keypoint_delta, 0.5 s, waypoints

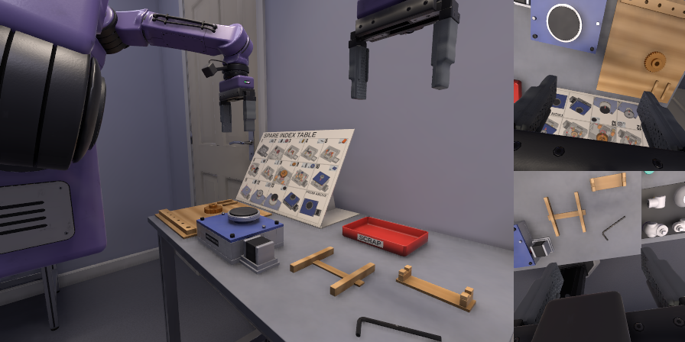R 190 -63 360, 0 100 0, 63 0 -78, 94. L -51 -23 685, 0 100 0, -63 0 78, 94. Base. Camera 253, 0 14 99, 100 2 0

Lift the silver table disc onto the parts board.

R497498499501501500501501500 L497499498501499501501499501 B514500490
